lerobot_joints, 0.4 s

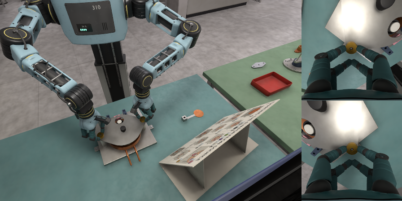R joints 89 4 -114 60 101 -68 76, 537 -12 948, 0 0 -100, 93 -36 0, 21, tips 19 -18 131, 19 20 131, -19 6 127, -19 -5 127. L joints 68 49 -84 101 -107 81 -69, 464 200 948, 1 -1 -100, -53 -85 0, 21, tips 19 17 130, 19 -20 131, -19 -6 127, -19 5 126. Torso joints 806. Base. Camera 955 197 1555, -69 5 -72, 11 99 -3
{"right_j1.pos": 88.6, "right_j2.pos": 3.6, "right_j3.pos": -114.1, "right_j4.pos": 59.8, "right_j5.pos": 101.2, "right_j6.pos": -68.4, "right_j7.pos": 75.8, "right_grip.pos": 19, "right_thumb_x.pos": 18.9, "right_thumb_y.pos": -17.7, "right_thumb_z.pos": 130.9, "right_index_x.pos": 18.6, "right_index_y.pos": 19.6, "right_index_z.pos": 130.8, "right_middle_x.pos": -18.6, "right_middle_y.pos": 6.3, "right_middle_z.pos": 127.0, "right_ring_x.pos": -18.6, "right_ring_y.pos": -5.3, "right_ring_z.pos": 127.0, "left_j1.pos": 67.7, "left_j2.pos": 48.8, "left_j3.pos": -84.4, "left_j4.pos": 101.3, "left_j5.pos": -106.8, "left_j6.pos": 81.2, "left_j7.pos": -69.0, "left_grip.pos": 19, "left_thumb_x.pos": 18.9, "left_thumb_y.pos": 17.5, "left_thumb_z.pos": 130.2, "left_index_x.pos": 18.6, "left_index_y.pos": -19.5, "left_index_z.pos": 130.6, "left_middle_x.pos": -18.6, "left_middle_y.pos": -5.7, "left_middle_z.pos": 126.5, "left_ring_x.pos": -18.6, "left_ring_y.pos": 4.8, "left_ring_z.pos": 126.4, "t1.pos": 806.3, "forward.pos": 0.0, "left.pos": 0.0, "turn_left.pos": 0.0}

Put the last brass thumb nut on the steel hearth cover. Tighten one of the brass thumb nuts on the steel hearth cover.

{"right_j1.pos": 90.7, "right_j2.pos": 1.1, "right_j3.pos": -118.1, "right_j4.pos": 61.1, "right_j5.pos": 104.7, "right_j6.pos": -65.7, "right_j7.pos": 142.9, "right_grip.pos": 6, "right_thumb_x.pos": 19.1, "right_thumb_y.pos": -2.6, "right_thumb_z.pos": 124.9, "right_index_x.pos": 17.6, "right_index_y.pos": -3.4, "right_index_z.pos": 120.8, "right_middle_x.pos": -18.6, "right_middle_y.pos": -1.9, "right_middle_z.pos": 122.8, "right_ring_x.pos": -18.6, "right_ring_y.pos": 3.7, "right_ring_z.pos": 122.1, "left_j1.pos": 71.1, "left_j2.pos": 47.5, "left_j3.pos": -87.8, "left_j4.pos": 95.9, "left_j5.pos": -103.5, "left_j6.pos": 79.2, "left_j7.pos": -136.5, "left_grip.pos": 5, "left_thumb_x.pos": 18.8, "left_thumb_y.pos": -2.5, "left_thumb_z.pos": 122.2, "left_index_x.pos": 18.6, "left_index_y.pos": 11.4, "left_index_z.pos": 115.6, "left_middle_x.pos": -18.6, "left_middle_y.pos": 9.3, "left_middle_z.pos": 117.6, "left_ring_x.pos": -18.6, "left_ring_y.pos": -10.2, "left_ring_z.pos": 117.4, "t1.pos": 807.7, "forward.pos": 0.0, "left.pos": 0.2, "turn_left.pos": 0.0}
